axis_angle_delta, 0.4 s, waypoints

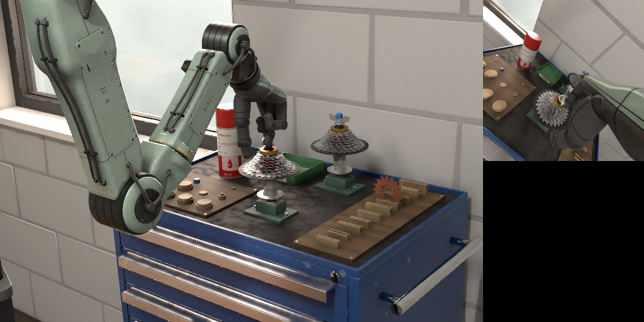R 502 220 169, 0 0 -100, 87 50 -1, 38, tips 19 16 148, 19 95 150, 8 53 90, -13 48 79. Base. Camera -190 -1109 656, 42 85 -33, 89 -45 -5

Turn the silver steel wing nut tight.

position: -0.8 0.9 0.0; rotation: 0.16 0.44 0.89 0.2; gripper: 3.7; thumb: 0.1 0.0 0.0; index: 0.1 -0.3 0.1; middle: 0.0 0.0 0.0; ring: 0.0 0.0 0.0
base: 0.0 0.0 0.0
